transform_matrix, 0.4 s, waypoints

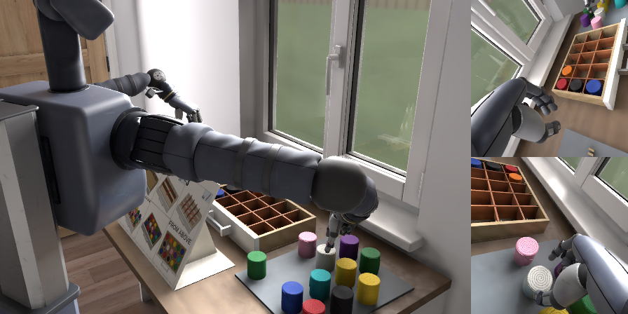R 457 -436 96, -6 25 -97, 95 31 2, 37, tips 15 11 125, 15 83 125, 6 43 74, -10 40 66, -21 39 60. L 654 158 243, 2 -9 -100, -31 95 -9, 16, tips 15 -31 125, 24 -62 125, 7 -63 125, -10 -40 66, -21 -39 60. Camera -529 -745 753, 79 48 -38, 51 -86 -2
right matrix: -0.307 0.950 -0.062 0.457 0.916 0.313 0.252 -0.436 0.259 0.020 -0.966 0.096; gripper: 0.037; thumb: 0.015 0.011 0.125; index: 0.015 0.083 0.125; middle: 0.006 0.043 0.074; ring: -0.010 0.040 0.066; little: -0.021 0.039 0.060
left matrix: -0.951 -0.309 0.025 0.654 -0.310 0.947 -0.086 0.158 0.003 -0.089 -0.996 0.243; gripper: 0.016; thumb: 0.015 -0.031 0.125; index: 0.024 -0.062 0.125; middle: 0.007 -0.063 0.125; ring: -0.010 -0.040 0.066; little: -0.021 -0.039 0.060

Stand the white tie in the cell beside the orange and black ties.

right matrix: -0.307 0.950 -0.062 0.456 0.916 0.313 0.251 -0.434 0.258 0.020 -0.966 0.093; gripper: 0.040; thumb: 0.015 0.008 0.125; index: 0.015 0.085 0.125
left matrix: -0.950 -0.310 0.025 0.654 -0.311 0.947 -0.086 0.158 0.003 -0.089 -0.996 0.243; thumb: 0.015 -0.032 0.125; middle: 0.007 -0.064 0.125
